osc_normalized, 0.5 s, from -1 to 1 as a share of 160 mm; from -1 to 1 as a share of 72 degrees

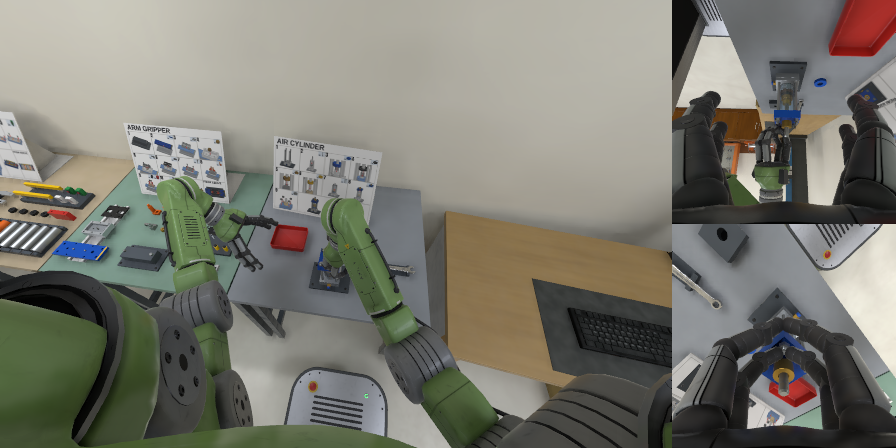R 423 46 164, 0 1 -100, -74 68 1, 0, tips 19 -6 146, 18 5 145, -18 8 146, -18 -9 146. L 449 281 202, 0 -65 -76, 100 0 0, 126, tips 18 74 147, 18 -74 147, -18 -74 147, -18 74 147. Base. Camera 104 12 831, 58 8 -81, 14 -99 0

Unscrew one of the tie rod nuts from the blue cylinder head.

[0.034, -0.022, 0.001, -0.002, -0.002, 0.293, 1.00, 0.000, 0.000, 0.000, 0.000, 0.000, 0.000, 0.000, 0.000, 0.000, 0.000, 0.000, 0.000, 0.000, 0.000, 0.000, 0.000, 0.000, 0.000, -1.00, 0.000, 0.000, 0.000, 0.000, 0.000, 0.000, 0.000, 0.000, 0.000, 0.000, 0.000, 0.000, 0.000, 0.000, 0.000]
